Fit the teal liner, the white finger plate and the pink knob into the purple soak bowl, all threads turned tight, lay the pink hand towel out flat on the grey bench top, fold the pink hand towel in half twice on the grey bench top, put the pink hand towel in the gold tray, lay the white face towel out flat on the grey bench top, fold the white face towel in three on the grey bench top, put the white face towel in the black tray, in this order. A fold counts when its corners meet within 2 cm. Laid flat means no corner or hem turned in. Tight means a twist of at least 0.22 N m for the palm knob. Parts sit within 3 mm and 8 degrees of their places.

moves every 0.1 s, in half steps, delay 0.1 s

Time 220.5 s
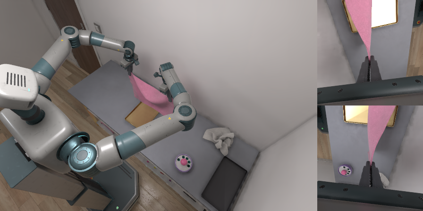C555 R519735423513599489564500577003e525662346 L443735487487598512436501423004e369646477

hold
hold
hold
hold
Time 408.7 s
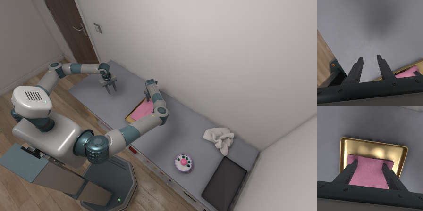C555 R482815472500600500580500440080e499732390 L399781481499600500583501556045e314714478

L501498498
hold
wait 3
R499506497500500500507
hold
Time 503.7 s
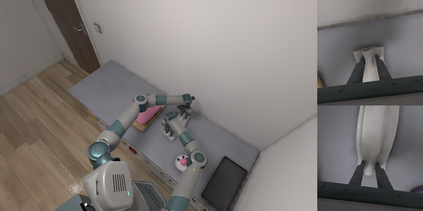C555 R518817397500600500577500436031e550739319 L551816437504600504576499436030e466736418

R499502497500500500497 L499500497500500500497
hold
R499502497500500500496 L499500497502500501496
hold
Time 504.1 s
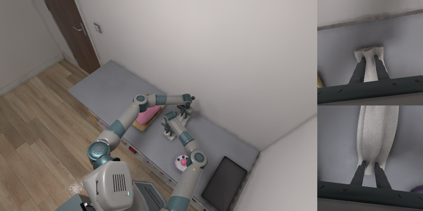C555 R518817397501600500576500436026e549739319 L551816437504600504576500436025e466736418

R499502497500500500496 L499500497500500500496
hold
R498502496500500500496 L498500499500500500496
hold
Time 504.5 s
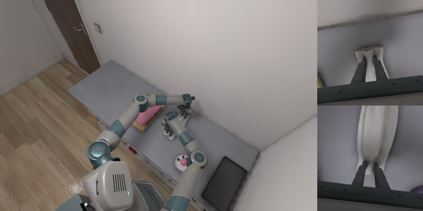C555 R518817397501600500576499436023e549739319 L551816437504600504576499436020e466736418

R498502496500500500496 L497500498500500500496
hold
hold
L499502497
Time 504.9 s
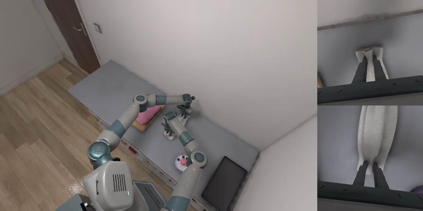C555 R518817397501600500576499435021e549739319 L551816437504600504576499436018e465736418

R498502496500500500496 L499502497502500501496
hold
hold
hold
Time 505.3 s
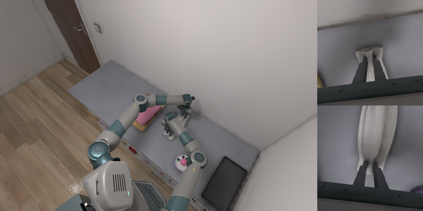C555 R518817397501600500576499435020e549739319 L551816437504600504577500436018e466736418

R498490496 L498488499
R499476494 L498474499
R499456497501500503496 L498454499
R499442497 L497438498500500500496
R499432497500500500500 L498428496
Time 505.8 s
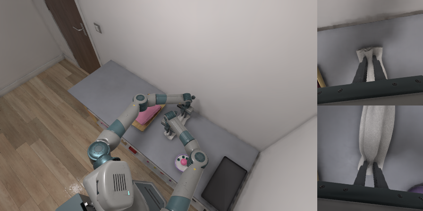C555 R518812397500600500576500435019e551736318 L551812437504600504576500436017e465733419

R501428496 L498426496
R498428496500500500496 L499428497
R501430496 L499428497
R499432497 L499430497
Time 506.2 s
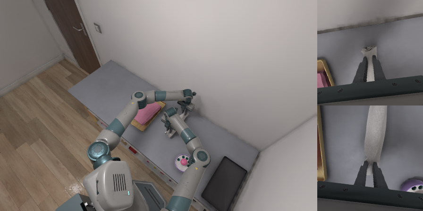C555 R518800397501600500576500435018e553729319 L551799437504600504576500436016e464727420

R499434497 L497432498
R499446497 L497444498
R497458498 L498458499
R498476496 L499476497
